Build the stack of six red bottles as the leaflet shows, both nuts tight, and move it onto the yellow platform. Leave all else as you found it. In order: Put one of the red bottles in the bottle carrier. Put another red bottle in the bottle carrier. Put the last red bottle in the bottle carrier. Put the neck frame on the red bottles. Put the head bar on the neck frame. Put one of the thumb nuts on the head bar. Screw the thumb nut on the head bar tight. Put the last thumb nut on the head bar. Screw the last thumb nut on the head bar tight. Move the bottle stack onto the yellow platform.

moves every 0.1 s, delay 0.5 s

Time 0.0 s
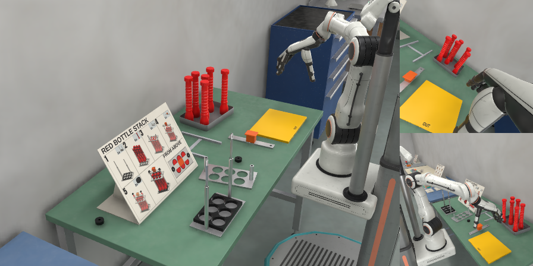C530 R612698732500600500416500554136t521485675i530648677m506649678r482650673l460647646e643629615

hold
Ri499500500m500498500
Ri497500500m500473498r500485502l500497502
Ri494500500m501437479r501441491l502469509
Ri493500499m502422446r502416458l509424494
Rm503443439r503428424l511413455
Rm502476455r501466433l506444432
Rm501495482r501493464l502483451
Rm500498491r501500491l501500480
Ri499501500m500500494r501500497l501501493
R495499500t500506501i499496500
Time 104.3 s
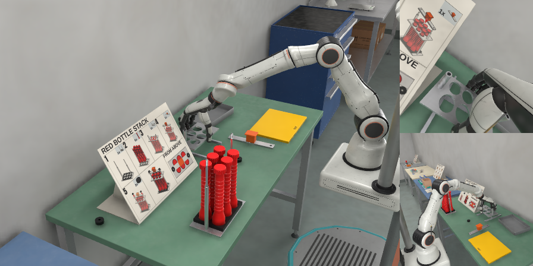C530 R497747678500600500414500551108t521504677i529633678m505633678r482633672l461631653e624643653

R502498501
hold
hold
R501498500
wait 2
R505493498
R510486496
R518474491
R525466486
R528460481500499500500
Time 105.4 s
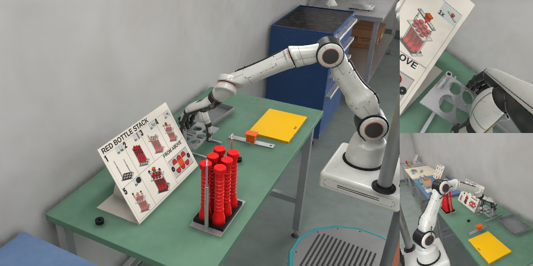C530 R497747678500600499414500550108t521504677i529633678m505633678r482633672l461631653e624643653

R527459477
R523460471500499499500
R519462466
R516464462500499498500
R514466460500498498500
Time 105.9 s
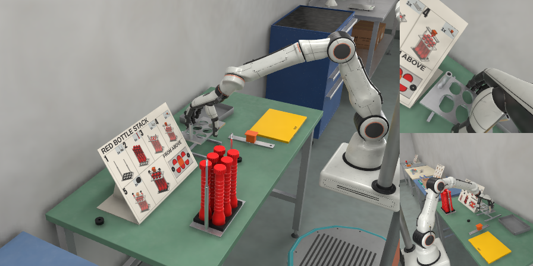C530 R506735673499600500414499550108t521504677i529633678m505633678r482633672l461631653e633637651

R511466457
R509467457500499499500
R508468456500499499500
R508469456
R507469455500498499500
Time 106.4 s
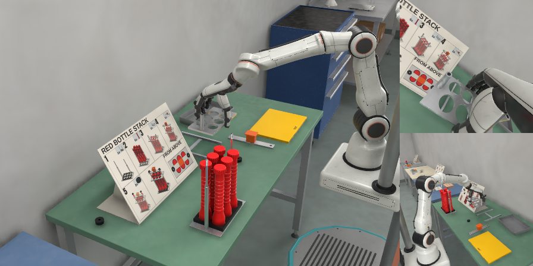C530 R516716655499600500413499549108t521504677i529633678m505633678r483633672l461631653e649631646

R505468455
R502470456
R500473455499499499500
R499479451
R499486449
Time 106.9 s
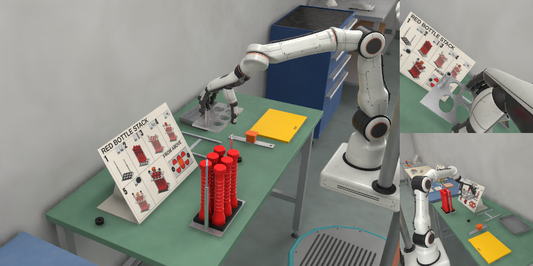C530 R520701634499600501412499548108t521504677i529633678m505633678r483633672l461631653e653629642

R499491448
R499493447
R499495447
R498497448t501530499i500483501m501491500r499495500
R497498452
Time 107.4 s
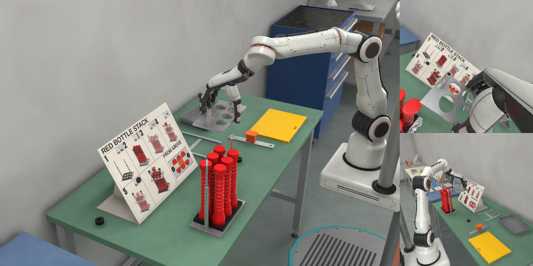C530 R520686606500600501412499547108t521504677i529633678m505633678r483633672l461631653e648631636

R497498457
R498500465
R500502473
R500503483
R500503491
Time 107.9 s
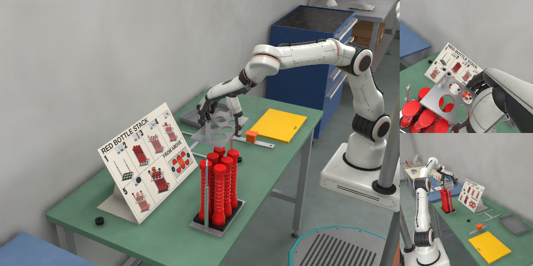C530 R519684577500600502412499547108t521504677i530633678m506633678r482633672l461631653e637639623

R500502498
hold
hold
Rt499531499r500495501
hold
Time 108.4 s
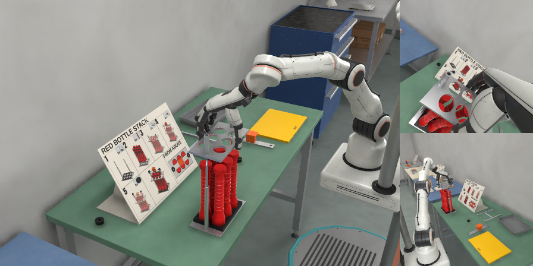C530 R518685562500600501412499547108t522504677i530633678m506633678r482633672l461631653e629648611

R502499501
R503501501499500500500
R503503501
R502503501
R501503501
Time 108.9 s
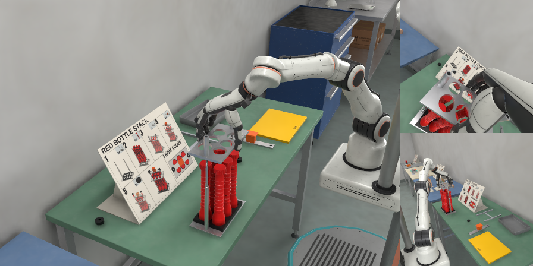C530 R518686561500600501411500546108t522504677i530633678m506633678r482633672l461631653e629648611

R501504501
R501504501
R502502501
R502500501
hold
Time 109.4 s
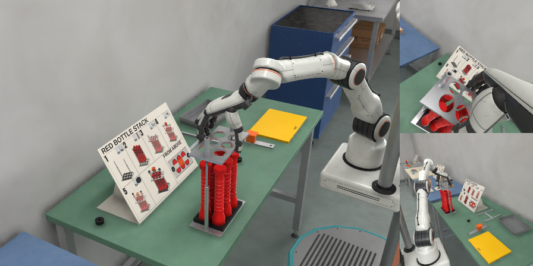C530 R518688561500600500411500546108t522504677i530633678m506633678r482633673l461631653e630647612

hold
R501501501500499500500r501496500
R501503501
R501505501
R501505501
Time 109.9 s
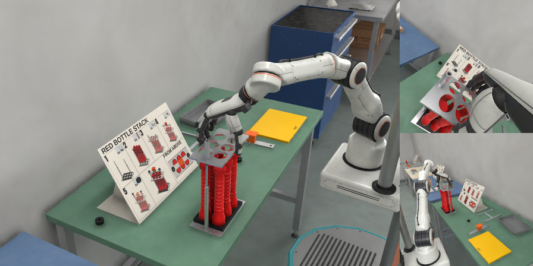C530 R518690561500600500411500546108t522504677i530633678m506633678r482633673l461631653e631646612

R501504501
R501502501
hold
hold
hold
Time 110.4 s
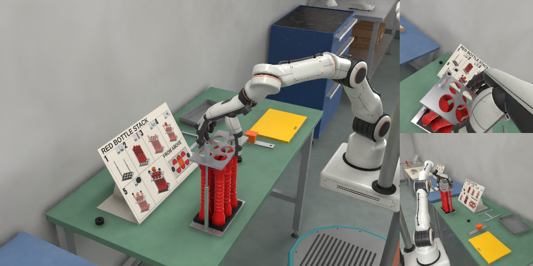C530 R518693561500600500411500546108t522504677i530633678m506633678r483633672l461631653e631646613

R501505501
R501513502
R501520501
R501523500
R501524500
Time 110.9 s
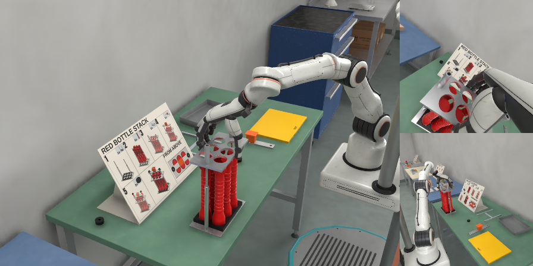C530 R518694561500600500411500546108t522504677i530633678m506633678r483633672l461631653e631646613

R501523501
R501518501
R502513501
R502508501
R501504501
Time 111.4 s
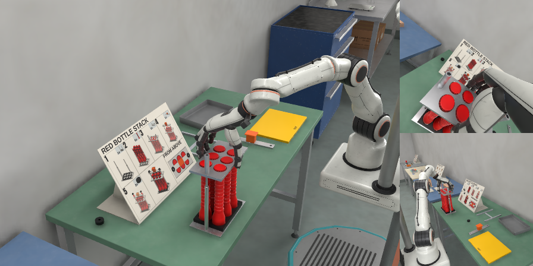C530 R518704561501600500411500546108t521504677i530633678m506633678r483633672l461631653e632645614

R501501501
hold
hold
hold
Rt500515501i500491501m500496500r500498500
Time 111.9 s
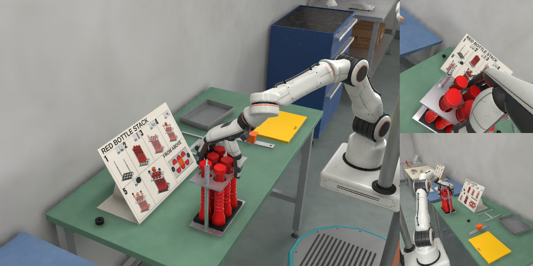C530 R518713561500600500411500546108t522504677i530633678m506633678r483633672l461631653e632645614

R501496501t499500500i500499500m500499500r500500501
R502490502500501500500t500499500i500501500m500501500r500501500l500501500
R504483506500503500500t500499500i500502500m500502500r500502500l500502500
R510475518500506500500t500499500i500502500m500503500r500503499l500503499
R515472532500509500500t500495500i500505500m500505500r500506500l500504498
R520477542500511501500t500491500i500507500m500507500r500508500l500509496
R523485546501513500500t500492500l500509496
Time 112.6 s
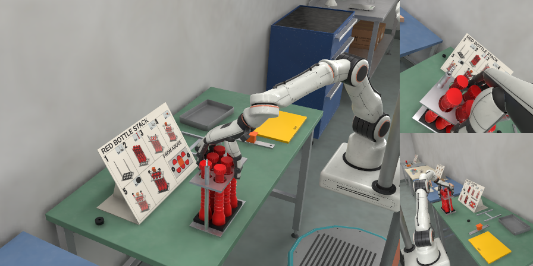C530 R518714562500600500411500546109t522503677i530633678m506633678r483634672l461631653e632645614

R524492549501515499500t500495499l499509496
R523496550501516499500
R522498552502517499500
R521500552502518499500t500499500
R520503552502519499500
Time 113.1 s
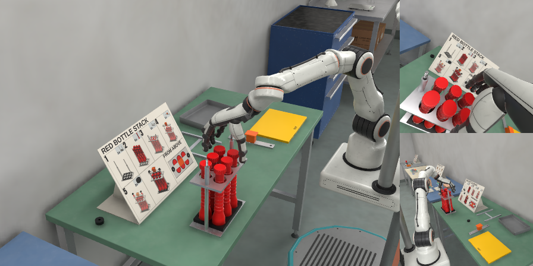C530 R522703571499600500416500555118t521499677i530638678m506638678r483639672l462632653e639639620

R519506552502519499500
R517511550502519499500
R515516548502519499500
R514521548502520499500
R514523547502519499500
